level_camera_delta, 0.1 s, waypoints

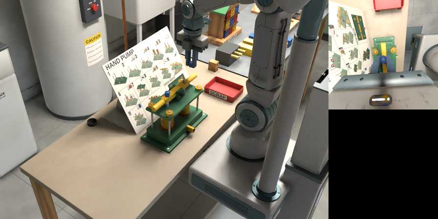R 103 716 1209, 0 100 1, 81 0 -59, 17. Base. Camera 965, 0 61 79, 100 0 0

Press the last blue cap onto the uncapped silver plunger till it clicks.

R480500468499500500483 B500500500
